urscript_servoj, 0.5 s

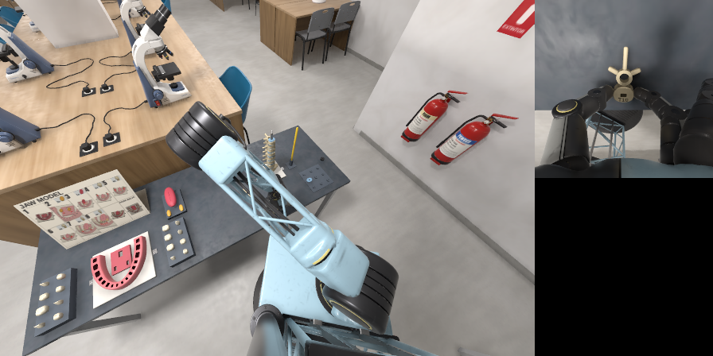R joints -65 60 -32 131 105 26 -5, 423 237 27, 2 -3 -100, 59 -80 3, 33, tips 0 -30 176, 30 124 158, 0 26 177, -30 121 161. Torso joints 581. Camera 9 215 999, 54 9 -84, 16 -99 0
servoj([-1.1339, 1.0543, -0.5549, 2.2925, 1.8284, 0.4582, -0.0889])
rq_move(200)
set_thumb([0.000, -0.030, 0.176])
set_index([0.030, 0.124, 0.158])
set_middle([0.000, 0.026, 0.177])
set_ring([-0.030, 0.121, 0.161])
set_torso([0.581])

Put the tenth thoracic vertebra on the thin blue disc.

servoj([-1.1398, 0.9437, -0.5796, 2.3348, 1.6696, 0.4274, 0.0258])
rq_move(229)
set_thumb([0.000, -0.016, 0.171])
set_index([0.030, 0.108, 0.169])
set_middle([0.000, 0.007, 0.171])
set_ring([-0.030, 0.107, 0.171])
set_torso([0.580])
